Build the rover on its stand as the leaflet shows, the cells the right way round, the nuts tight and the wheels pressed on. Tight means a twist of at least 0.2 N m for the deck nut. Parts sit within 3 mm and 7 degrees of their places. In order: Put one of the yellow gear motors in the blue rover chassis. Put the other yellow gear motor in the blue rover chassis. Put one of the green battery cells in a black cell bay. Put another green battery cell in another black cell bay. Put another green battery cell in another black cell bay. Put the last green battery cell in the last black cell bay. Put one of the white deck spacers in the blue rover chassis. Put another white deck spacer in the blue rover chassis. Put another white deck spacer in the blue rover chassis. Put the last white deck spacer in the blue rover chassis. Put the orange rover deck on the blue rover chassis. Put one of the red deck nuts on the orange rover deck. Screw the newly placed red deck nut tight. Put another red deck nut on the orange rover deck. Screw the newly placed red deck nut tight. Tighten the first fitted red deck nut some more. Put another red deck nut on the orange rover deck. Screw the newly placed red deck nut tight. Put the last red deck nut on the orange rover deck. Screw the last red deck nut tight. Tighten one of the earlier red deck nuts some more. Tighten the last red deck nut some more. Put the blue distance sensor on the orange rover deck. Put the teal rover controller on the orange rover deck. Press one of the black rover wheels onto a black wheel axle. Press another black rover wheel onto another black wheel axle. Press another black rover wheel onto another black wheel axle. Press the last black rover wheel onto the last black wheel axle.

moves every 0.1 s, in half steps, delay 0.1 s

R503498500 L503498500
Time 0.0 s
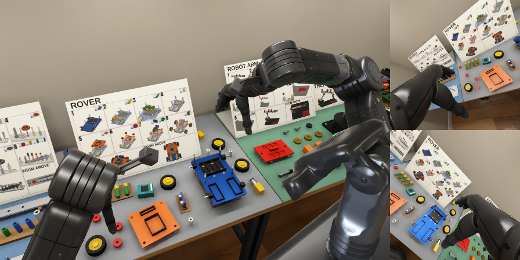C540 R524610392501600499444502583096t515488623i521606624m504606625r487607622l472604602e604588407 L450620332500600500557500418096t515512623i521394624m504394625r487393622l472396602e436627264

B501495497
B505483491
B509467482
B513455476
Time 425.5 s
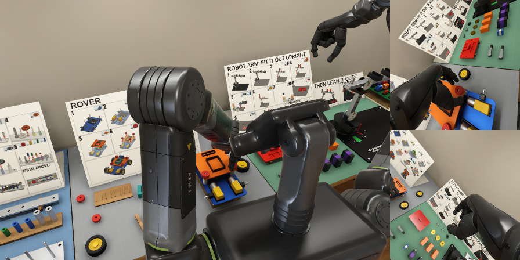C540 R595588441501600499433502574017t515524624i515569626m507544574r490540566l479540559e646599391 L531661403500600501465500406039t515480625i524427625m506426626r490460566l479461560e488557336

L499504497500452500500e513504509
L501510498500424500500e513514527
L501510498503412499500e512520541
L499508497500418500500e509526549
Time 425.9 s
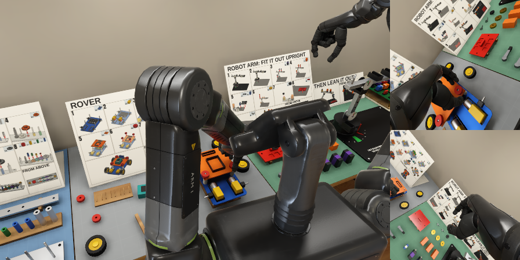C540 R595588441501600499433502574017t515524624i515569626m507544574r490540566l479540559e646599391 L531662403500600500501500400039t515480625i524427625m506426626r490460566l479461560e490558337

L499504497500432500500e503528548
L499504497500446500500e501530548
L499502497500462500500e498524538
L496500499500474500500
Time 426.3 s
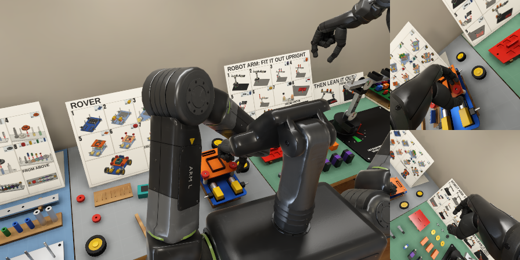C540 R595588441501600499433502574017t515524624i515569626m507544574r490540566l479540559e646599391 L531663403500600501543501410039t515480625i524427625m506426626r490460566l479461560e491563346

L497500497500486500500e501510513
hold
hold
hold
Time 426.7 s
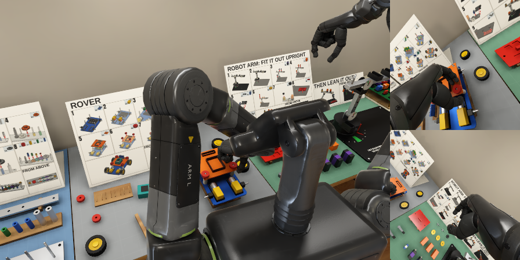C540 R595588441501600499433502574017t515524624i515569626m507544574r490540566l479540559e646599391 L530664403500600501551501414039t515480625i524427625m506426626r490460566l479461560e491565350

hold
Lt500494500i500504500m500505500
hold
Lt500494500i500504501m500506500
Lt500494499i500504500m500506499
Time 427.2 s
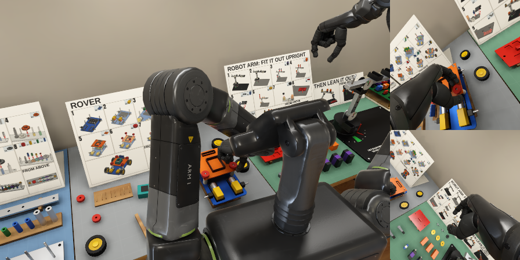C540 R595588441501600499433502574017t515524624i515569626m507544574r490540566l479540559e646599391 L530664403500600501551501414030t515475625i524430625m506431626r490460566l479461560e491565350

Lt500495500i500505500m500506500
Lt500495500i500507500m500505500
Lt500496500m501500500
Lt500501500i500506500m500499500
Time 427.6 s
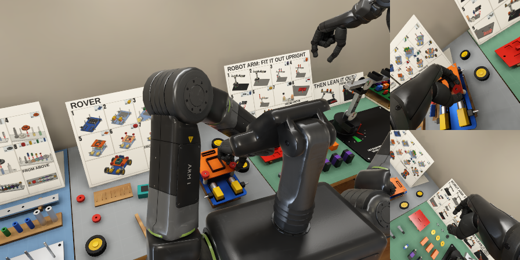C540 R595588441501600499433502574017t515524624i515569626m507544574r490540566l479540559e646599391 L530664403500600501551501414020t515471625i524436626m506436626r490460566l479461560e491565350

Lt500497499i499502499m500503499
Lt500492498i499504498m499506498r500499498l500500499
L499498497t501490497i499504498r500500497l501500497
hold
Lm500504499r500500497l501500497
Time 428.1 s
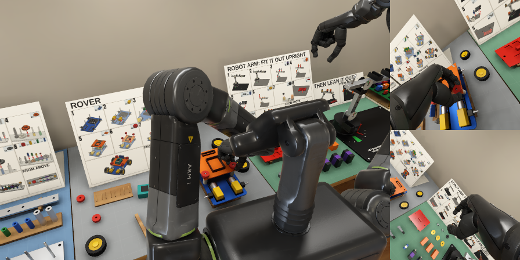C540 R595588441501600499433502574017t515524624i515569626m507544574r490540566l479540559e646599391 L530664403500600501551501414018t515470624i524438625m506436625r490460565l479461559e491565350

Lr500500497l500500497
L499498497500504500500
L499498497500512500500r500500497l500500498e484504507
L499498497500522500500l500499498e461512517
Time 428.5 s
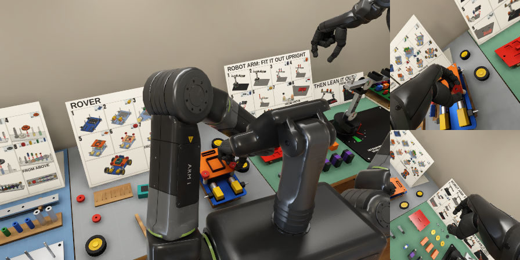C540 R595588441501600499433502574017t515524624i515569626m507544574r490540566l479540559e646599391 L530664403500600501550501414018t515470624i524438625m506436626r490460561l479461555e490565350

L499498497500536500500e433524528
L501500498500550500500t500492498i499505499r500499498l500499498e406540537
L499498497500566500500e380560539
L499498497500576500500e378564528
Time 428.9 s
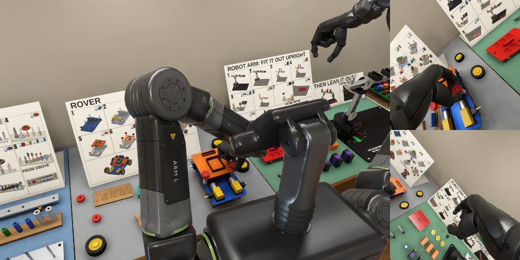C540 R595588441501600499433502574017t515524624i515569626m507544574r490540566l479540559e646599391 L530664403499600500530501405018t516470624i524437625m506436626r490460559l479460553e479569354

L498498499501580498500t500491498m500505498r500499498l500499499
L498498499501580498500t499490497i499505498
L499498497500580500500t500488497i499505498r500499499l500499499e426534491
L499498497500580500500m500505498r500499499
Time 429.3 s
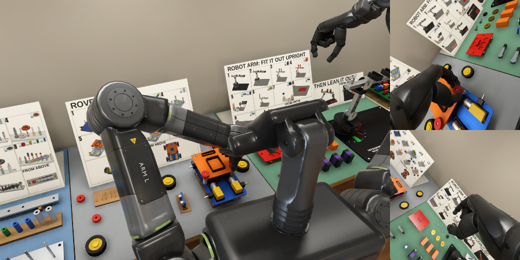C540 R595588441501600499433502574017t515524624i515569626m507544574r490540566l479540559e646599391 L531664403500600501479501402018t516470624i524438625m506437625r490459557l478459551e457580357

L499498497500578500500
L499498497501576498500t500488497r500499499
L501496498501574498500e447576516
L501496498500574500500
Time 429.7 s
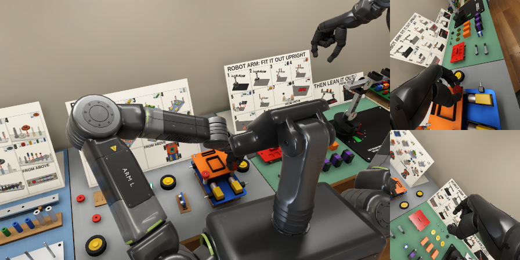C540 R595588441501600499433502574017t515524624i515569626m507544574r490540566l479540559e646599391 L531664403500600500432500426017t515470624i524438625m506437625r490458556l478459551e446588356

L501496498500578500500
L501496498500580500500
L499496497500580500500
L500496496500582500500
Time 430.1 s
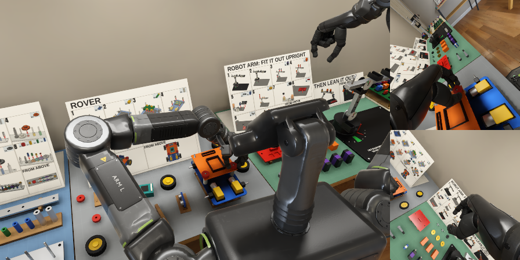C540 R595588441501600499433502574017t515524624i515569626m507544574r490540566l479540559e646599391 L531664402500600500405500469017t516470624i524438625m506438625r490457556l478459551e438606362

L500496496500582500500
L499496497500582500500t499488497e542546542
L499498497500582500500
L499498497500582500500
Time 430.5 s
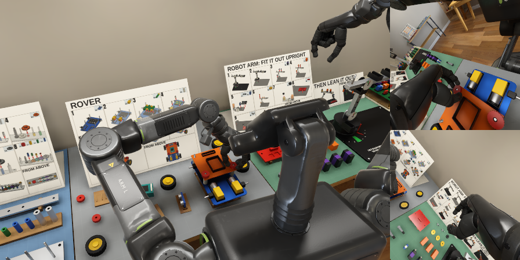C540 R595588441501600499433502574017t515524624i515569626m507544574r490540566l479540559e646599391 L531664402501600500402501522017t516470624i524438625m506438625r490457556l478459551e443619369

L500498496499582502500e567516539
L500496496501580503500
L500498496501582503500e573494533
L500498496501582503500e575492529
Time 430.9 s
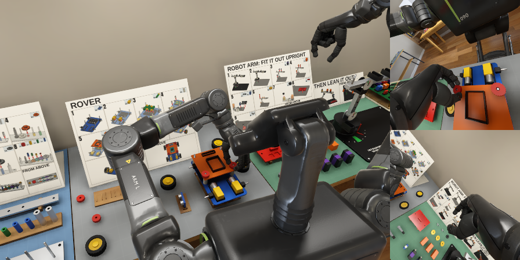C540 R595588441501600499433502574017t515524624i515569626m507544574r490540566l479540559e646598391 L531664402501600500428501569017t516470625i524438625m506437625r490457556l478459551e454622376

L500498496501582503500t498488496
L500496496501580503500e573492522
L500498496499582502500e573478517
L500496496500578504500e567470511
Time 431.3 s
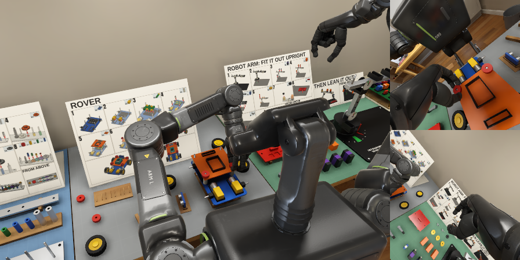C540 R595588441501600499433502574017t515524624i515569626m507544574r490540566l479540559e646599391 L530664402501600500474501596017t515470624i524438625m506438625r490457556l478459551e467622381

L500496496500568504500
L498496495501554503500e542474501
L498498495501538503500e530470499
L498496495501526503500
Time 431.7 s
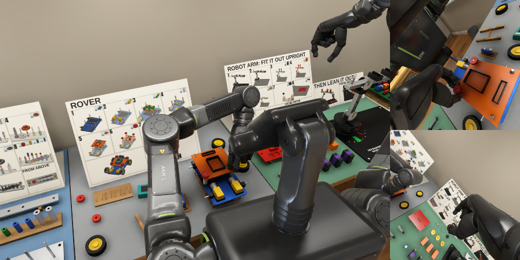C540 R595588441501600499433502574017t515524624i515569626m507544574r490540566l479540559e646599391 L530664402501600499518501598017t515471624i524439625m506438625r490457556l478459551e477618382

L498498495
hold
hold
hold
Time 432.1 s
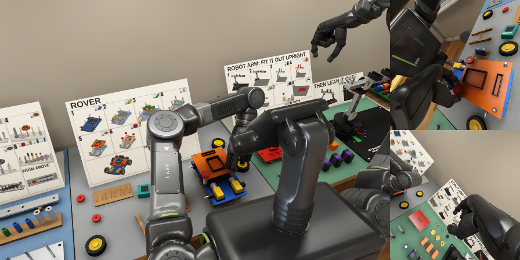C540 R595588441501600499433502574017t515524624i515569626m507544574r490540566l479540559e646599391 L530664402501600499529501596017t514471624i524439625m506438625r490457556l478459551e479615382

hold
Lt499491498i500502499m500502499
Lt500498500i500501500m500501500
L500496496t500501500i500499500m500499500
Lt500501500i500498500m500498500
Lt500501500i500497500m500497500
Lt500502500i500497500m500497500
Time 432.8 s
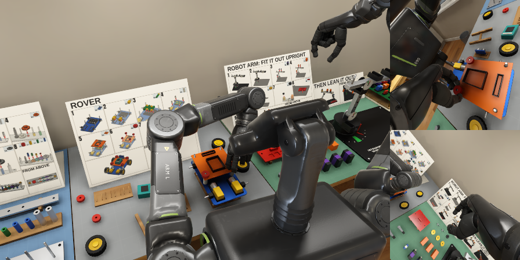C540 R595588441501600499433502574017t515524624i515569626m507544574r490540566l479540559e646599391 L530664401500600499529501596021t515473625i524438625m506437625r490457556l478459551e479615382

Lt500506499i500493500m500493500r500501502l500501501
Lt500508499i500491500m500492500r500503503l501503503
Lt500505500r500502506l501502505
Lm500496500r500501504
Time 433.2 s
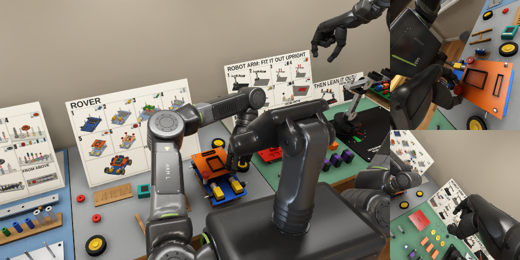C540 R595588441501600499433502574017t515524624i515569626m507544574r490540566l479540559e646599391 L530664401500600499529501596033t515478624i524431625m506430625r490459557l478460552e479615382

Lr500500503l500500502
Lr500500502l500499503
L499498497502498501500r500500502e503494499
L500498496502492501500r500500502l500500503
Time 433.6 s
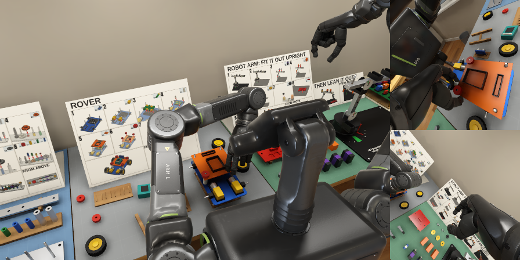C540 R595588441501600499433502574017t515524624i515569626m507544574r490540566l479540559e646599391 L530664401500600499529501596039t515480625i524427625m506426625r490460563l479461557e479615382

L500496496500482500500r500500502
L499496497500468500500r500500502
L498496499501454498500r500500502e476498495
L498494499501438498500
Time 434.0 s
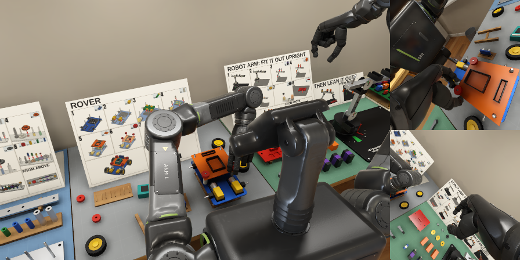C540 R595588441501600499433502574017t515524624i515569626m507544574r490540566l479540559e646599391 L530663401499600500514500599039t515480625i524427625m506426625r490460565l479461559e477614382

L499490497501426498500
L498490495500414500500e436494484
L499486497500408500500
L499486497501404498500e417498470
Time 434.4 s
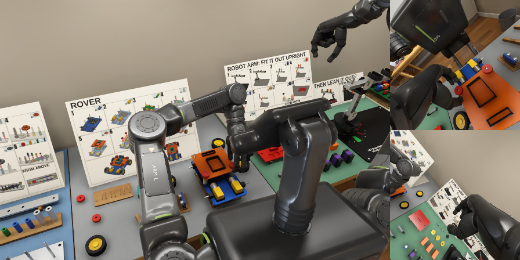C540 R595588441501600499433502574017t515524624i515569626m507544574r490540566l479540559e646598391 L531662401499600500463500593039t515480625i524427625m506426625r490460566l479461559e468613379

L500488496501402498500
L500494496501400498500
L500496496501402498500e428472453
L501496498501402498500
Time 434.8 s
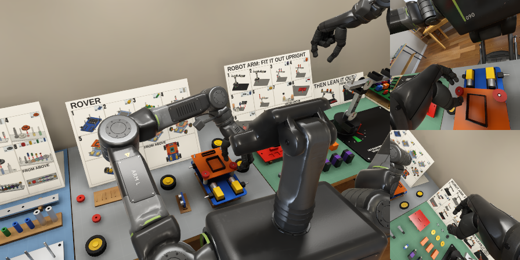C540 R595588441501600499433502574017t515524624i515569626m507544574r490540566l479540559e646598390 L531661402500600500414500551039t515480625i524427625m506426625r490460566l479461559e452612373

L500496500503402499500e453438443
L501498498503402499500
L499498497503404499500e499396442
L499498497501402498500
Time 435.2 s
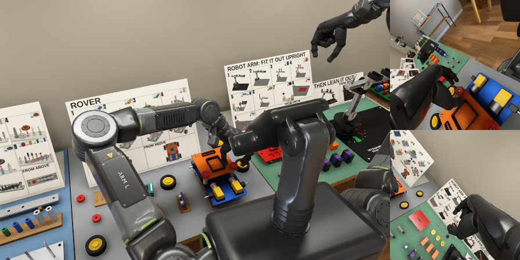C540 R595588441501600499433502574017t515524624i515569626m507544574r490540566l479540559e646599391 L532661402500600500401500487039t515480625i524427625m506426625r490460566l479461559e442601363

L501496498500402500500e592338428
L501498496500404500500
L499496497502412501500
L496494499503436499500
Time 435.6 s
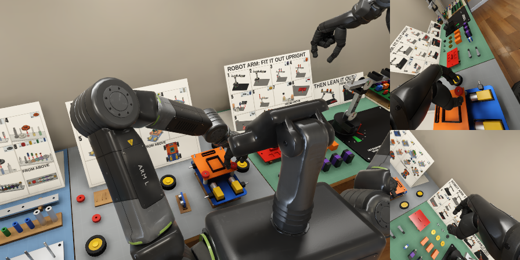C540 R595588441501600499433502574017t515524624i515569626m507544574r490540566l479540559e646599391 L532661403500600500429500430039t515480625i524427625m506426625r490460566l479461559e458572349

L496496499502460501500
L496498499500474500500
L494500498498478499500e555488480
L497500497500480500500e526496493
